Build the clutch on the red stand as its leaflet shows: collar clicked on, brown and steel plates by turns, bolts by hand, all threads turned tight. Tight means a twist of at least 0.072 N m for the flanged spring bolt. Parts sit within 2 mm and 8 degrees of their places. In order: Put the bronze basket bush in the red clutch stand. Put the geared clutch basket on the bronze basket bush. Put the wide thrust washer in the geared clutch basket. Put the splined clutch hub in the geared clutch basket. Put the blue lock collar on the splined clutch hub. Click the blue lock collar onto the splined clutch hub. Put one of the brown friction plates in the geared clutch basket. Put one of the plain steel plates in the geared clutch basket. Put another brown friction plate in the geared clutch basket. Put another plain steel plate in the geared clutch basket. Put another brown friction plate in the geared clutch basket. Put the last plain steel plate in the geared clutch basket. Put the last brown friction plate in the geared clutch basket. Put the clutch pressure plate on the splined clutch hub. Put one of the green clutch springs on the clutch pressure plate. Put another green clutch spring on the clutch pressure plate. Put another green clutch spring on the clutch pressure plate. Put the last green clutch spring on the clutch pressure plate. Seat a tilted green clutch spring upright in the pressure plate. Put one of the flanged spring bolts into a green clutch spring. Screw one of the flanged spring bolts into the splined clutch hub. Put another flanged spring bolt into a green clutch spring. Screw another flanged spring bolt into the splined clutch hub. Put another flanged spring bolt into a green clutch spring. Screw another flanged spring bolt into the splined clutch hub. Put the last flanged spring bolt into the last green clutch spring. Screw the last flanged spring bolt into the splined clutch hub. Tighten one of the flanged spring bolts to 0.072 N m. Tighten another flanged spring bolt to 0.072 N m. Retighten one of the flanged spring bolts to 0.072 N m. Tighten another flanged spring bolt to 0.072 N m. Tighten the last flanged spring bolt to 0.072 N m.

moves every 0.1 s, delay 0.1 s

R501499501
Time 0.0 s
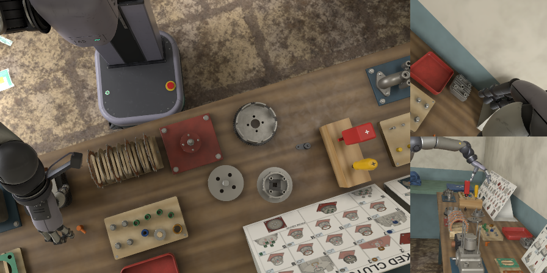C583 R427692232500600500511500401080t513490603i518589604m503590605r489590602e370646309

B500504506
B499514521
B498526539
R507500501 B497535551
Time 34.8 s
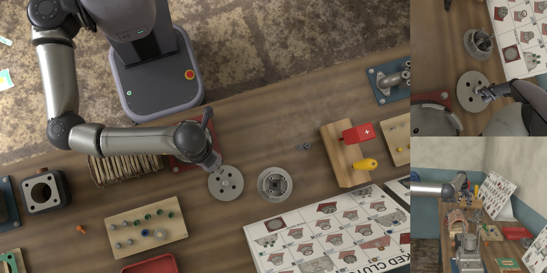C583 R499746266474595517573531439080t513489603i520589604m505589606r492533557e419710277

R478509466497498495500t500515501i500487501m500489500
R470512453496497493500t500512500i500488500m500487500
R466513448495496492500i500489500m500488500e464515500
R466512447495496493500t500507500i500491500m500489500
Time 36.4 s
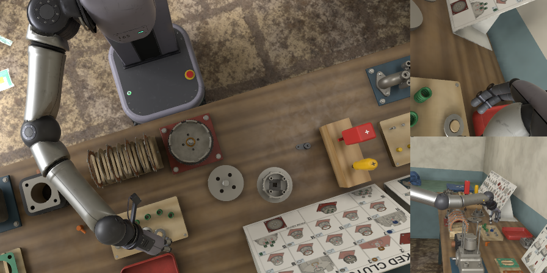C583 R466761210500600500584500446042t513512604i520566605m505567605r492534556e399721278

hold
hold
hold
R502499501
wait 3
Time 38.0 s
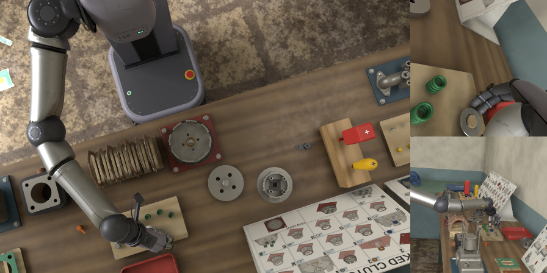C583 R466771210500600500584500446042t513512604i520566605m505567605r492534556e400726279

Ri500495500m500495500
Rt500505500i500495500
Rt500504500i500494500m500495500
Rt500504500i500494500m500495500
Ri500494500
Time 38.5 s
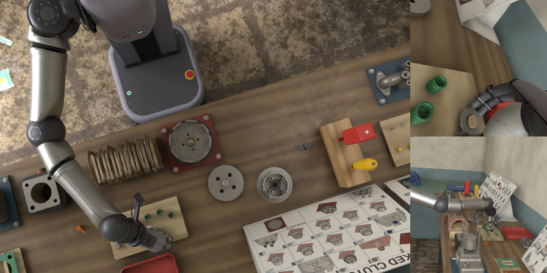C583 R466771210500600500584500446031t513517604i520561606m505561605r492534556e400726279

Rt500501500i500499500m500499500
Rt500505499i499497499m500498499r500500498
Ri499498499
Rt501506499i499496499m500496499r500500497
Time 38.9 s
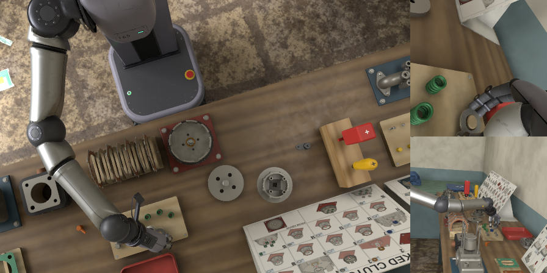C583 R466771210500600500584500446028t513518604i520558606m505560605r492534555e400726279

hold
Rr500500498
Rr500500498
hold
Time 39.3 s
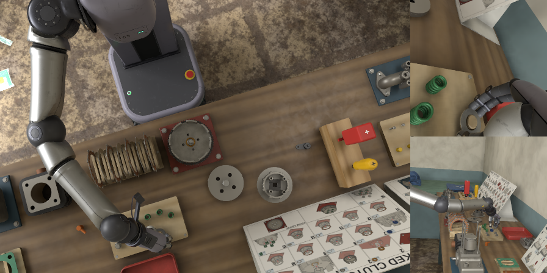C583 R466771210500600500584500446028t513518604i520558605m505559605r492534552e400726279

Rt500506499i500496499m500497499r500500498
R501497501
R501494501
R500491501
R500489501
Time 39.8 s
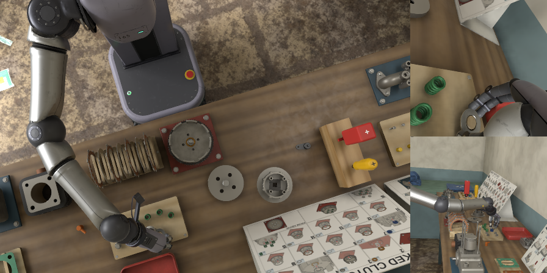C583 R466770210500600500584500446027t513519604i520557605m505559605r492534550e400725279

R502482506
R506471516t500502500i500498500m500498500r500501499
R511463529t500499501i500499501m500498501r500500505
R515461542t500501501i500498501m500497501e479488502
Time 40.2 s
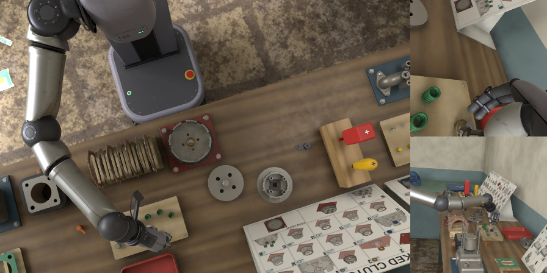C583 R467763212500600500584500446018t513524603i520554605m505556604r492535550e398723278

R518466551t500502501i500497501m500496501r500499505e478490504
R519473556t500504500i500495500m500495500e481493504
R516483546t500504500i500494500m500495500e487495503
R510492528t500504500i500494500m500494500
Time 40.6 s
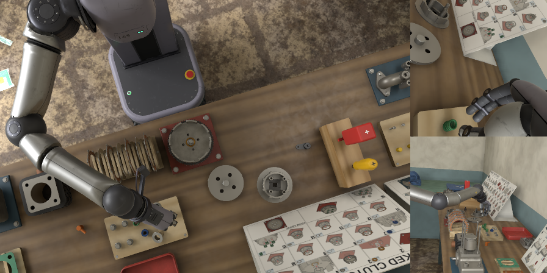C583 R473752229500600499584500446012t513526604i520550606m505551605r492534555e390719279

R504497511501499500500t500504500i500494500m500495500
Rt499504500i500494499m500495499
Rt499504500m500494499
Rt500504500m500496500
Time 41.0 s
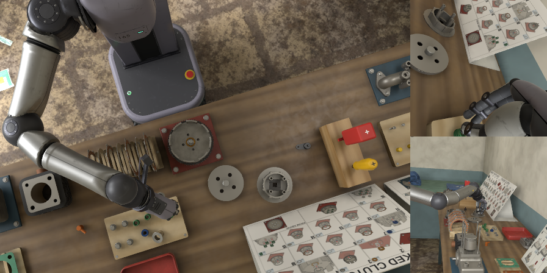C583 R474751233500600500585500447001t513530604i520543605m505545605r492534555e389718280

R497502493502502499500t500493500i500512500m500510500
R489508475508505496500t500484500i502520500m500520500
R482514458513508492500t500481500i501518500m500522500
R477518448516510490500i500515500
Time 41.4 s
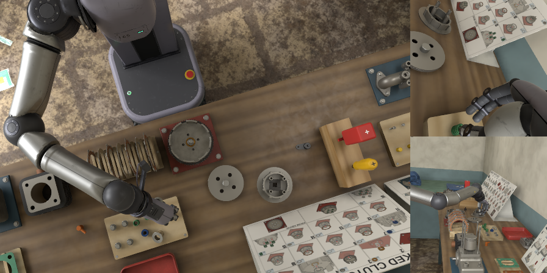C583 R472753229502600505583501444019t513523605i521555605m505556605r492534555e389719280

R477518449515510490500
R480516455513509491500
R483513461510508492500
R485511469508507493500
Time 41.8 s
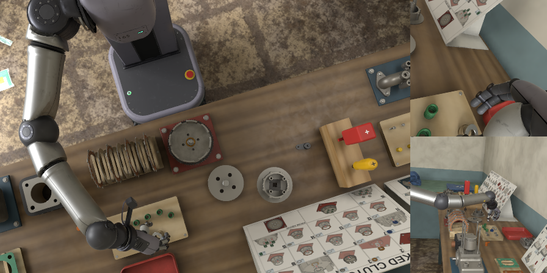C583 R465759212515596523576503435040t513513604i520565605m505566605r492534555e398720278

R490507481505505495500
hold
hold
hold
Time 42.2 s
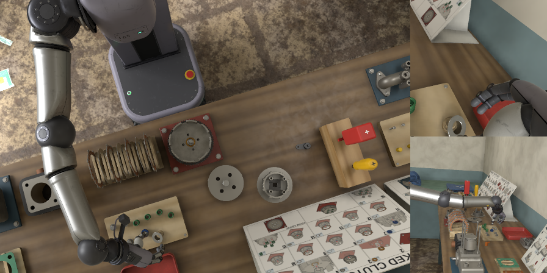C583 R462761206522594528573503432040t512513604i520566605m505566605r492534555e408719277

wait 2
R502508501501504499500t500501500i500499500m500499500
R502517502501508498500
R503522504501508498500e487519504
R504519505501506499500
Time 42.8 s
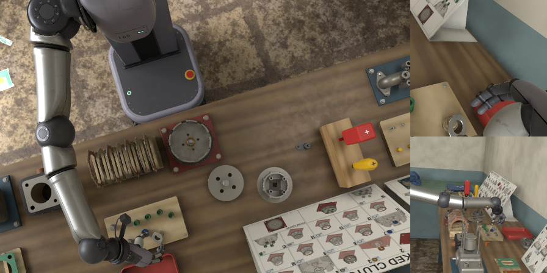C583 R463764206524593527570503429039t513513604i520565605m505565605r492534555e407721277

R504514505
R504510504500501500500
hold
R502502502
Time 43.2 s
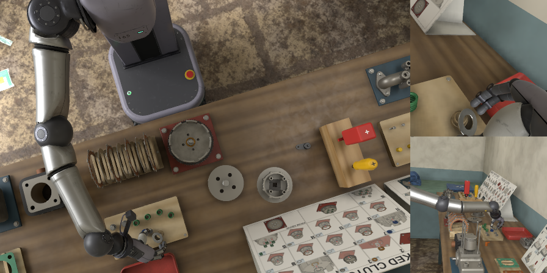C583 R464770207526593527567503425039t513514604i520565605m505565605r492534555e404725278

hold
Rt500504500i500496500m500496500
Rt500505500i500495500
Rm500496500
Rt500504500i500495500m500496500
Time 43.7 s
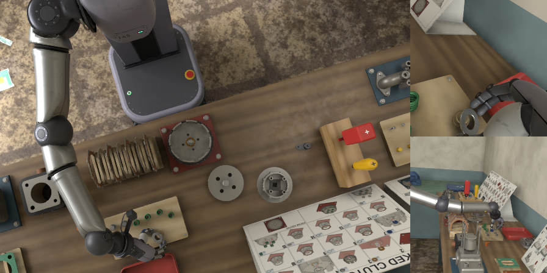C583 R464770207526593527567502425034t513516604i520562605m505563605r492534555e404726278

Rt500504500i500495500m500496500
Rt500499500i500498500m500496500
Rt500502500i499499500m499500500
Rt500506499i499498500m500499500r500500498
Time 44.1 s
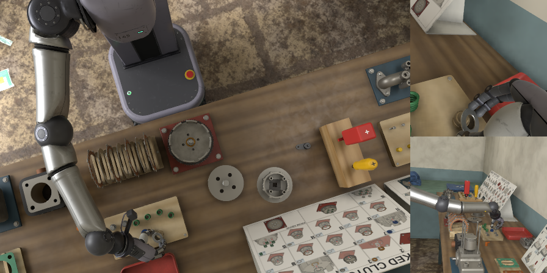C583 R464770207526593527567502425029t513518605i521559606m506560605r492534555e404726278

Rt501507499
Rt501507499i500496499m500498500r500500497
Rm500497500
Rr500500498
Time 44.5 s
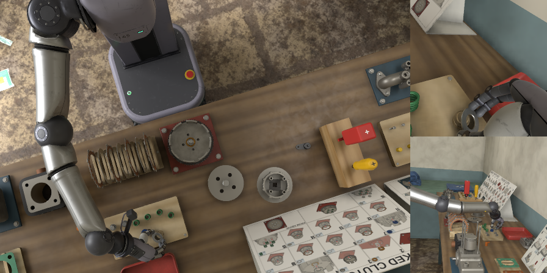C583 R464770207526593527567503425028t513519605i520559606m505560605r492534553e404726278

Ri499496499r500500498
hold
hold
R500499501r500501499
R499497500
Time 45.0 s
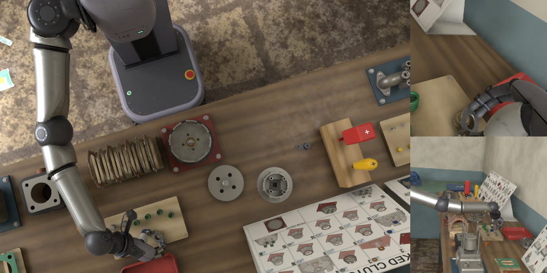C583 R464770207526593527567503425027t513519605i520558605m506560605r492534551e404726278

R499495500
R499492500t500505499
R500490500
R501486502t500502499i500499500m500498499
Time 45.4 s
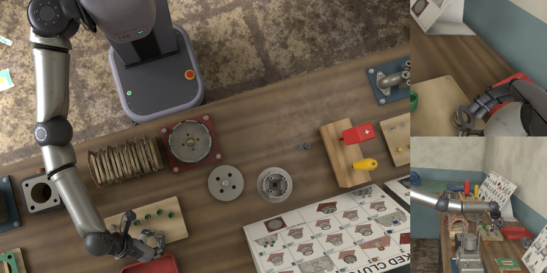C583 R463769207526593527567503426020t513523604i519555605m505558605r492535550e404725278

R505476512498499501500t500500501i500499501m500497500r500499506
R510465524497499503500t500502501i501498501m500496501
R515460539496498504500i500497501m500496501e463492505
R519463550495498505500t500504500i500495500m500495500
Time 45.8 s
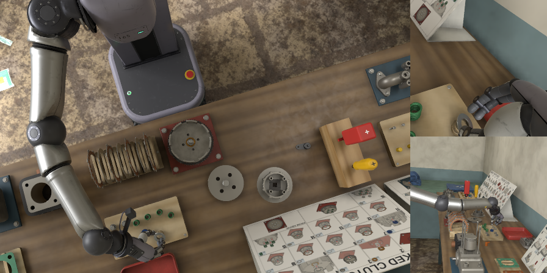C583 R465762209525594525567502426017t513524604i520554605m505555605r492534554e399723278

R521471557494498506500t500505500i500494500m500494500
R516482545i500493500m500494500
Rt500504500i500494500m500495500
R504497509500499501500t499504500i500493499m500494499
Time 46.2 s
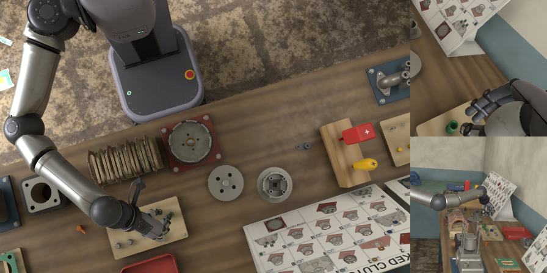C583 R470752226518596519568502427007t513529604i520548606m505549606r492534556e388720280

Rt499504500m500495500
Rt500504500m500496500
Rt500503500i500501500m500499500
R498504490496499503500t500491500i500512500m500511500
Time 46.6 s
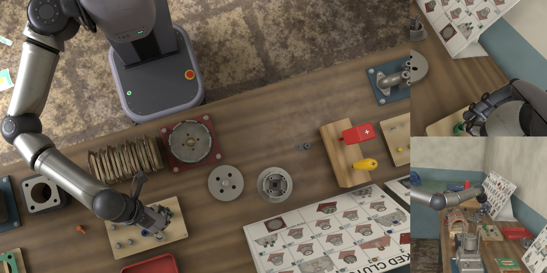C583 R471751228517597520569502427000t512533605i520542605m505543606r492534556e388719280

R493513472491497508500t500483500i501517500m501517500
R489521457486495512500t500479500i500519500m500522500
R487525450484494514500i500516500
R490520459486495511500
